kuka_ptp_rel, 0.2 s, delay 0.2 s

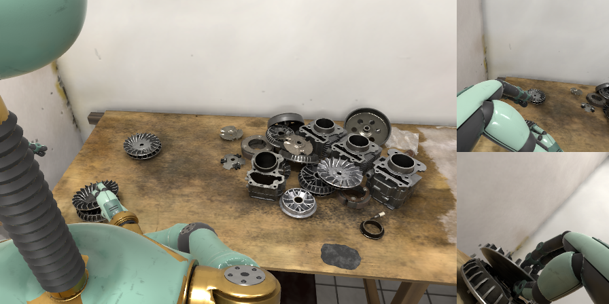R joints 59 -19 57 44 -53 51 -35, 459 207 56, 64 55 -54, 41 36 84, 15, tips 14 23 104, 21 49 105, 5 54 105. L joints 153 113 68 143 94 72 -102, 323 219 287, 28 -73 -63, -93 -36 1, 81, tips 13 10 103, 18 -89 104, 3 -89 105. Torso joints 680. Camera -136 -195 721, 77 10 -63, 11 -99 -2

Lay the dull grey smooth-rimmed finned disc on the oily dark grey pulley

R: GRIP(27.7)
R: SET_index({index_x -1.7, index_y 1.0, index_z -0.2})
R: SET_middle({middle_x -1.4, middle_y 0.8, middle_z 0.0})
